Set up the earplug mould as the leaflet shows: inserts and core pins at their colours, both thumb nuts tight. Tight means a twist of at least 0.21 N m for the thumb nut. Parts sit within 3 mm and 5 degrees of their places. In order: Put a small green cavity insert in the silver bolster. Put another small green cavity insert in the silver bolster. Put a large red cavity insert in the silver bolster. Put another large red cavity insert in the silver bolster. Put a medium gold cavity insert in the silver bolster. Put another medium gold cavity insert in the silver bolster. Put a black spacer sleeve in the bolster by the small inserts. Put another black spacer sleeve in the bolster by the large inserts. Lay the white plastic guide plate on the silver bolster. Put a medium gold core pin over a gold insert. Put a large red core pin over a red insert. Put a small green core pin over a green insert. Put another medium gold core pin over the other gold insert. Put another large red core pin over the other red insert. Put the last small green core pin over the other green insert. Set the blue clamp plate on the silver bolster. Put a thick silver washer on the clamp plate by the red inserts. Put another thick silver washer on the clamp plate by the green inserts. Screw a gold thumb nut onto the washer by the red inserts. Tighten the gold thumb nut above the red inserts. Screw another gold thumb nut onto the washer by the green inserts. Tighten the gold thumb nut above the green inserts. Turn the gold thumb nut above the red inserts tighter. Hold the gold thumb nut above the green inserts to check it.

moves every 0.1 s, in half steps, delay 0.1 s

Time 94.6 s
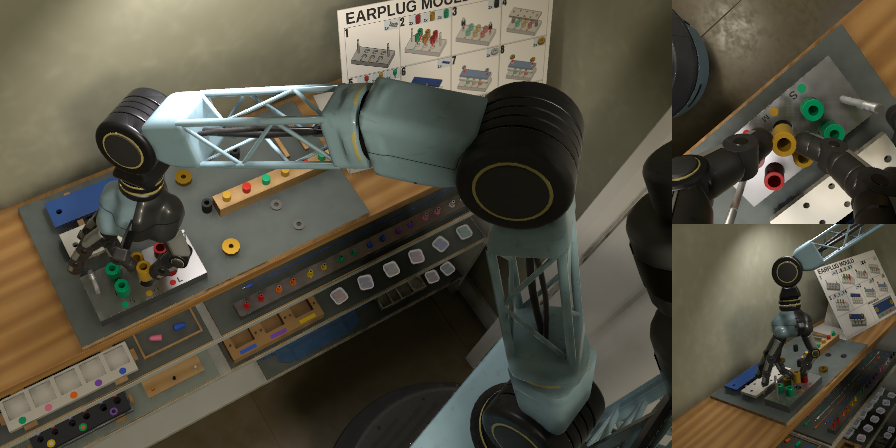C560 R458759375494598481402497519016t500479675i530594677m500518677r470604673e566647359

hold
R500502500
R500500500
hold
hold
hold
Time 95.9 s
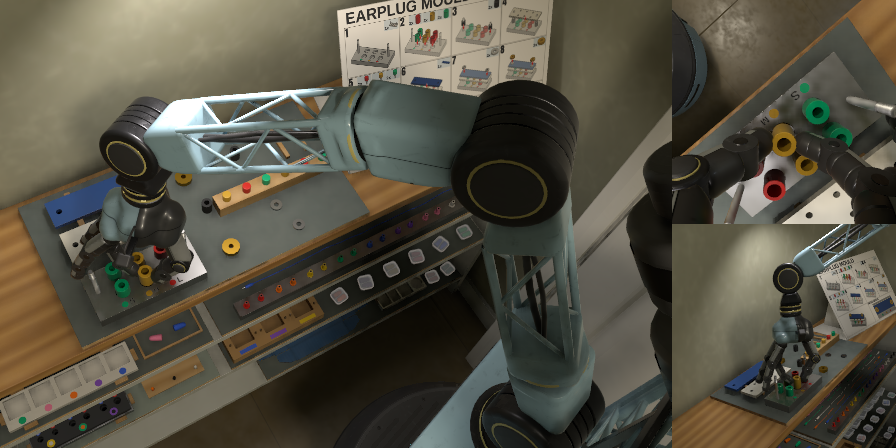C560 R459762376493598481402497519016t500479675i530594677m500518677r470604673e565648360

R500506500
hold
R500504500
hold
hold
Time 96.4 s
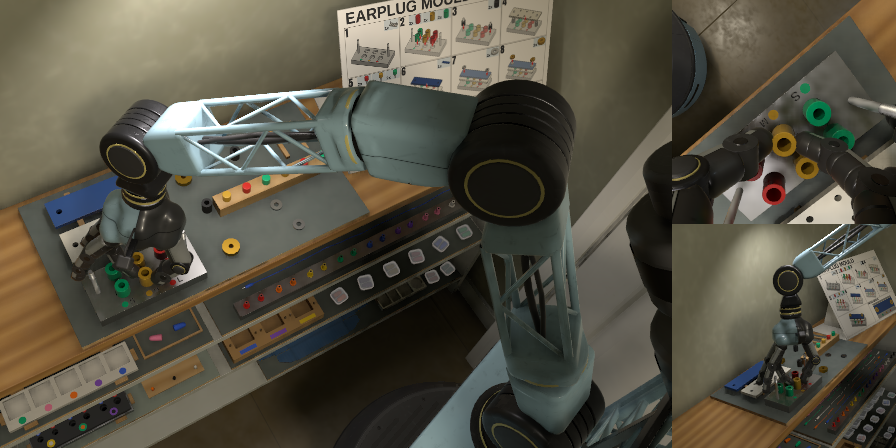C560 R459763376493598481402497519016t500479675i530594677m500518677r470604673e565648360

hold
R500500500t500506498m500490497
R500502500t500502499m500497499
Rt500499500m500501500
hold
Rt500499500
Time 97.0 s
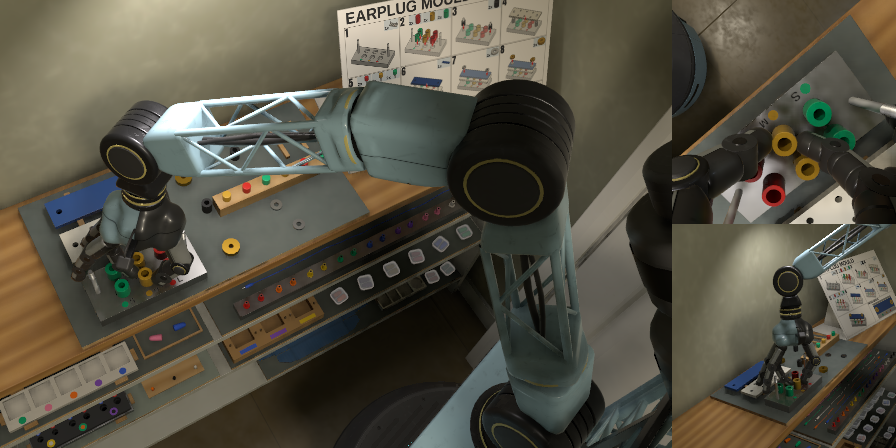C560 R459764375493598481402497519019t500478675i530594677m500521678r470604673e564648360

Rt500499500m500500499
Rt500497500m500502500
Rm500502500
hold
Ri500511494r500508495
